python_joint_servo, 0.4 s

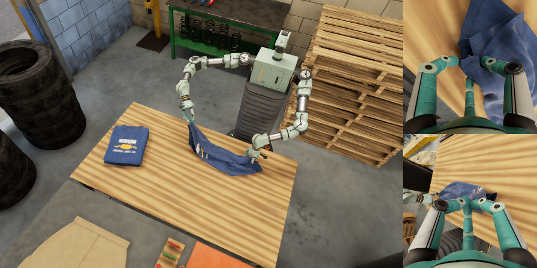R joints 56 73 -59 87 -78 55 -79, 572 -397 279, 55 56 -61, -22 -61 -76, 0, tips 0 -8 144, 2 8 143, -6 -2 142. L joints 71 18 -102 76 -128 81 52, 522 79 34, 0 -1 -100, 98 21 0, 48, tips 0 32 147, 28 -16 147, -28 -16 147. Torso joints 476. Base. Camera 1591 62 1604, -57 -21 -80, -40 91 4
right.servo_j([0.981, 1.269, -1.022, 1.527, -1.363, 0.964, -1.370])
right.gripper.move(0.000)
right.move_thumb(0.000, -0.008, 0.144)
right.move_index(0.002, 0.008, 0.143)
right.move_middle(-0.006, -0.002, 0.142)
left.servo_j([1.235, 0.308, -1.773, 1.333, -2.237, 1.418, 0.912])
left.gripper.move(0.048)
left.move_thumb(0.000, 0.032, 0.147)
left.move_index(0.028, -0.016, 0.147)
left.move_middle(-0.028, -0.016, 0.147)
torso.move(0.476)
base.move(0.000, 0.000, 0.000)

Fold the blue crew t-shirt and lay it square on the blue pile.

right.gripper.move(0.036)
right.move_thumb(0.000, 0.020, 0.123)
right.move_index(-0.025, -0.015, 0.113)
right.move_middle(0.026, -0.015, 0.112)
left.gripper.move(0.000)
left.move_thumb(0.000, -0.004, 0.129)
left.move_index(-0.014, 0.008, 0.120)
left.move_middle(0.013, 0.008, 0.120)
